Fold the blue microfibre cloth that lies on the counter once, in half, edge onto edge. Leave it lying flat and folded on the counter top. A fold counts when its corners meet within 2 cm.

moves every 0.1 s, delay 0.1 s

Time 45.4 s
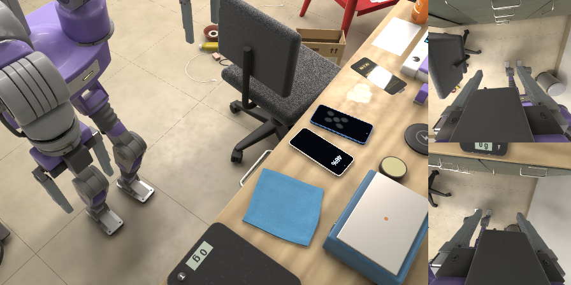C553 R443645333500600500438500421080e371566407 L491639435500600500438500422080e408559495

hold
L502501494500500499500
L505503485499499498494
L509505474498498496500
L512507466497498494495
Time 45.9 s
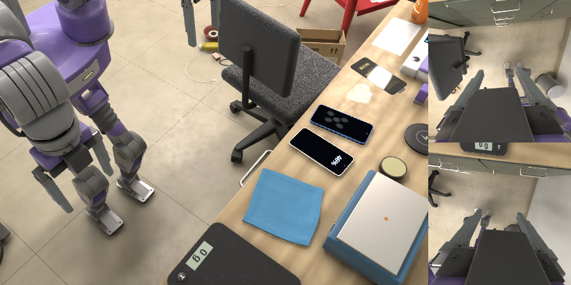C553 R443645333500600500438500421080e371566407 L493639430502600499439501421074e409559494

L514508459497498493500
L515509455497498492495
L516510452497497492500
L516510452496497492494
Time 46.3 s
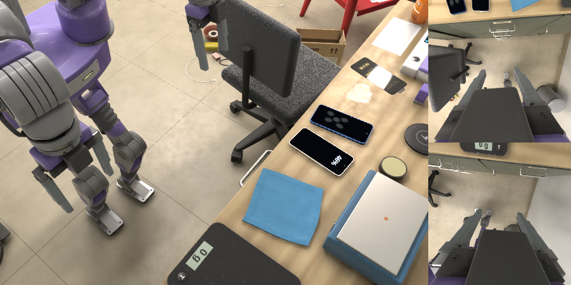C553 R443645333500600500438500421080e371566407 L499643413513599495442504419064e416561487

L516511453496497492500
L516511453496497492494
L516512453496498492500
L516513453496498491494
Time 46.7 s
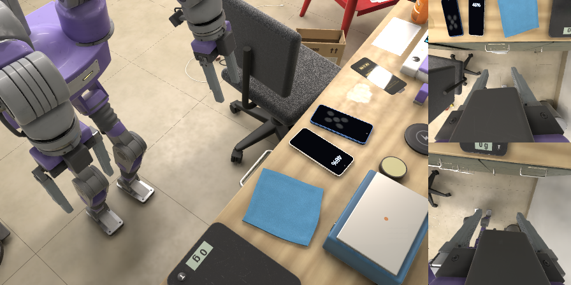C553 R443645333500600500438500421080e371566407 L506648392524597491446506416052e424566477

L516513453497497491500
L516514453497497492493
L516515454496498492500
L516516455496498492492
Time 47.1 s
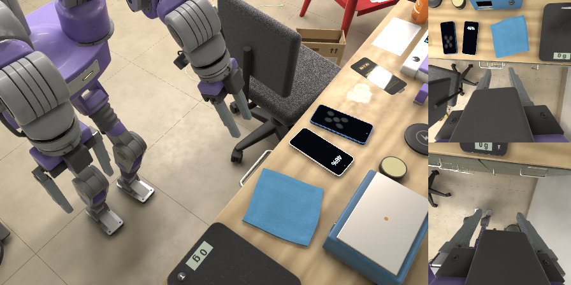C553 R443645333500600500438500421080e371566407 L513654372536592488450509414039e430573464

L515517455496497492500
L515518455496497492493
L514521457497498492500
L514523458497498493500
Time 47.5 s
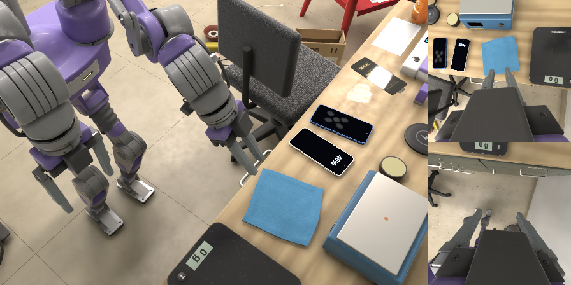C553 R443645333500600500438500421080e371566407 L519661353547587485455510411024e436585450

L513523462497498494500
L511521468497498494500
L507518476498499495500
L505514484499499497500
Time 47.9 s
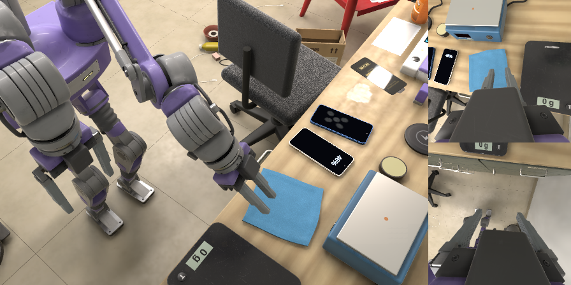C553 R443645333500600500438500421080e371566407 L524671338555582484458510410024e439601438

L504509491
L502504496499500499500
hold
hold
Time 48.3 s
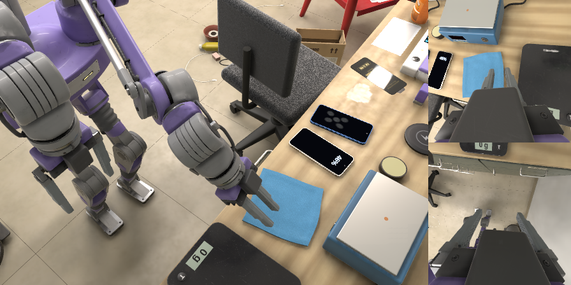C553 R443645333500600500438500421080e371566407 L526674334557580484459511409024e440608434

L502508498
L505518496
L507527495
L507532495
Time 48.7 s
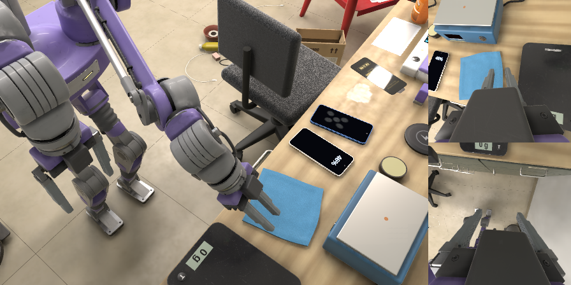C553 R443645333500600500438500421080e371566407 L527679333557580483459510409024e441610433

L506531496
L504526497
L503519498
L501512499
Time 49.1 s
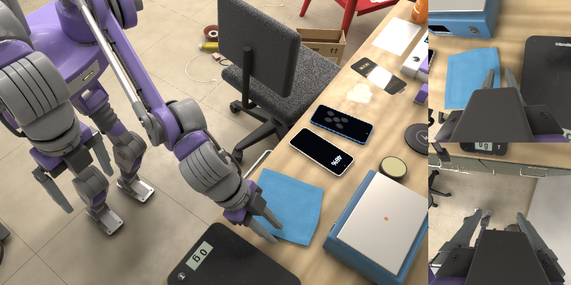C553 R443645333500600500438500421080e371566407 L529691331557580483459510409024e443620431

L500506500
hold
hold
L500504500501500501492
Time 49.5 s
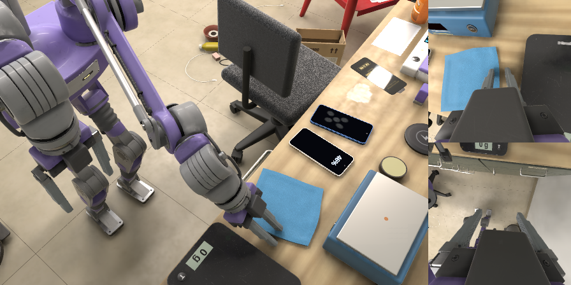C553 R443645334500600500438500421080e371566407 L530692331558580483459510409024e443621430

L500503500501500501485
hold
hold
hold
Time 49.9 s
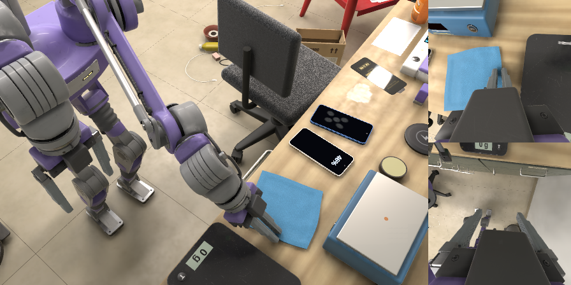C553 R443645334500600500438500421080e371566407 L530692331558580483459510409009e443621430

L500503499500500501495
hold
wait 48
L500503499
L501498502498500502500
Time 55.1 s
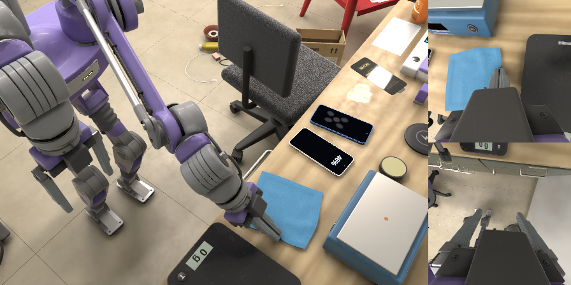C553 R443644334500600500438500421080e371566407 L530692332557580483459510409003e443621430

L502492505495500503500
L505485511491500504500
L507480515488500506500
L509481519486500507500
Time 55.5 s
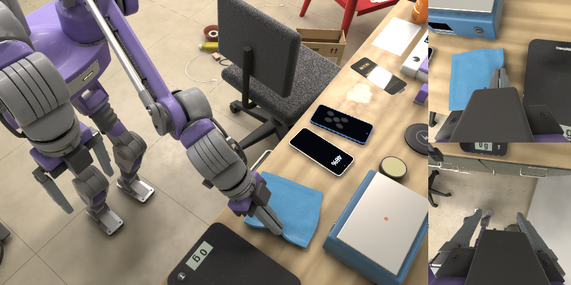C553 R443645333500600500438500421080e371566407 L531689334555581478459502409002e444613434

L508484518486500506500
L505490512491500504500
hold
hold
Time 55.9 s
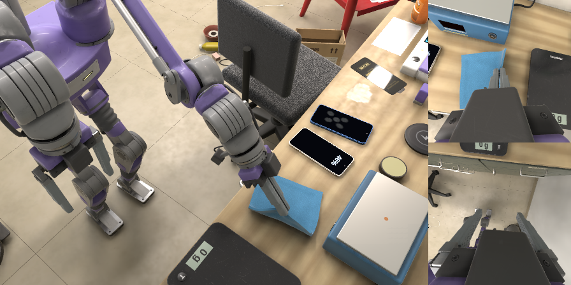C553 R443644334500600500438500421080e371566407 L534682341548580463460483410002e446600443

hold
hold
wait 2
L504497510496500502500
L509493520491500504500
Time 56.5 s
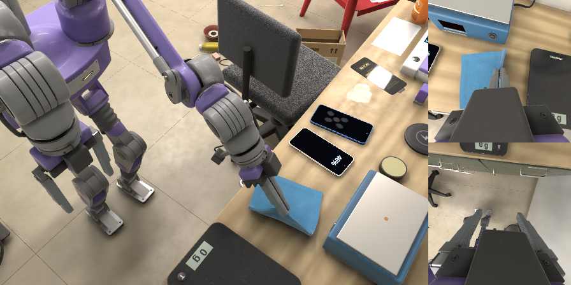C553 R443645333500600500438500421080e371566407 L534682341548580463460483410002e446600443

L512493527488500505500
L512497528486500506500
L512502528486501507500
L512507527486501507500
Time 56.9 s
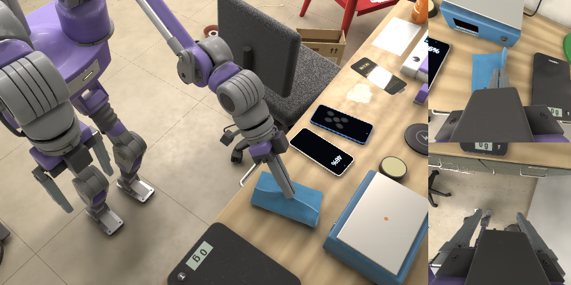C553 R443644334500600500438500421080e371566407 L538680351543576451462466414002e448593451

L512512525487500506500
L510516522488500506500
L507516516489500505500
L505514511492500504500
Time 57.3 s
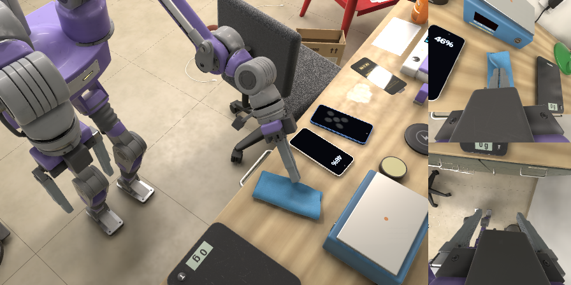C553 R443645333500600500438500421080e371566407 L543685361536568437465447423002e452592458

L503509506496500502500
hold
hold
hold
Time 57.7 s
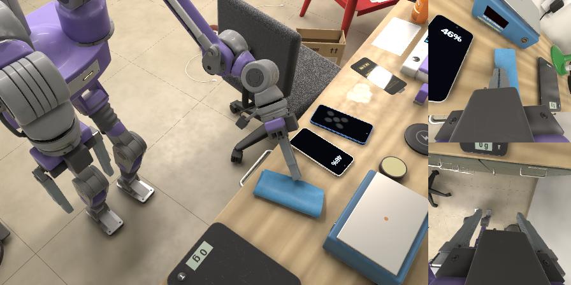C553 R443645333500600500438500421080e371566407 L544689365534564431467440427002e455594459

L500500500
L500500500500500500512
hold
hold
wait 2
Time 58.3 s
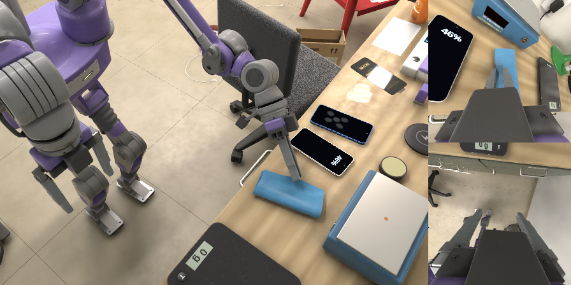C553 R443645333500600500438500421080e371566407 L544689364534564432467440427014e455594459

hold
L501499503
L504497510
L504493514502500499506
L501490513506500497500
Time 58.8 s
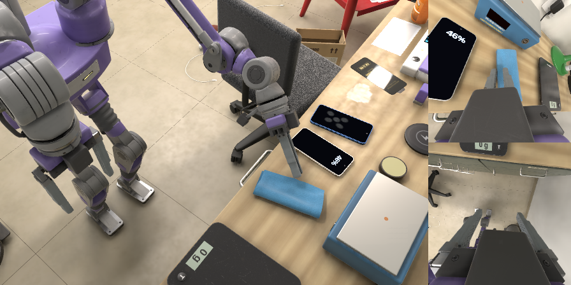C553 R443645333500600500438500421080e371566407 L545688367534565432467440427014e455593460

L496486511511500496516
L491480512514500494500
L487474513516500493509
L482469512516500493500
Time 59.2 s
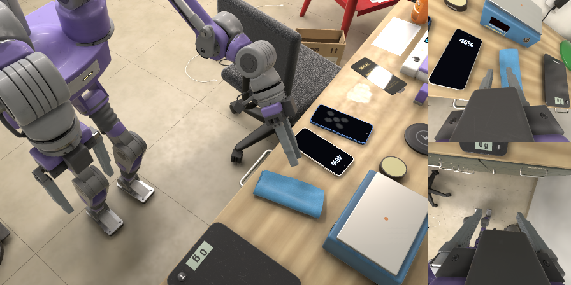C553 R443645333500600500438500421080e371566407 L543681373539573443463456418037e450586462

L479467509515500493511
L479468507513500493500
L481472505511500495500
L485478503508500497500
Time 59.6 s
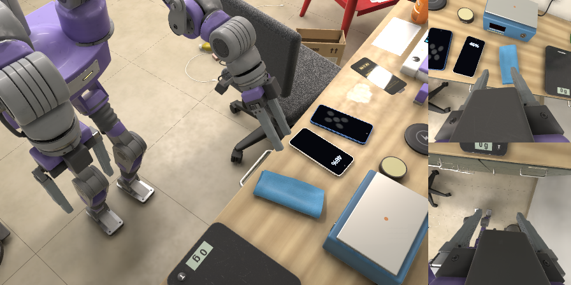C553 R443645333500600500438500421080e371566407 L534667376546579459460477411050e439576466

L490486501505500498500
hold
L499499500
hold
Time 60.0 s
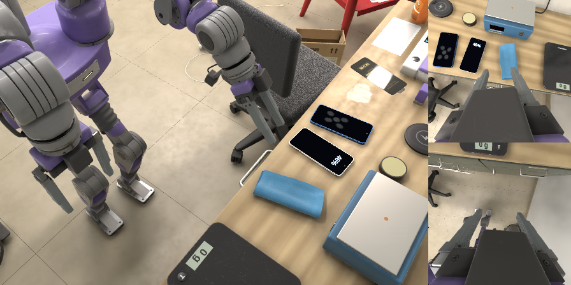C553 R443645333500600500438500421080e371566407 L531662377548580464459484410050e434573468

hold
hold
hold
hold
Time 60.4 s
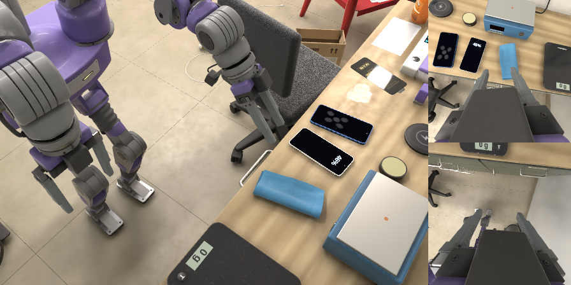C553 R443645333500600500438500421080e371566407 L531662377548580464459484410050e434573468

hold
hold
hold
hold
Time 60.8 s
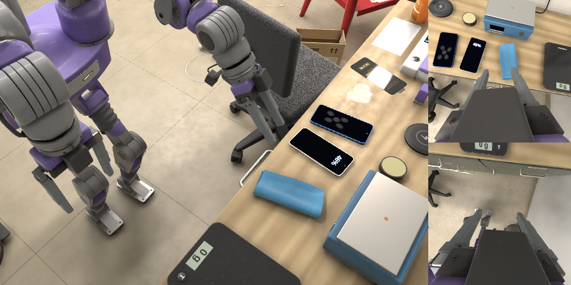C553 R443645333500600500438500421080e371566407 L531662377548580464459484410050e434573468

done
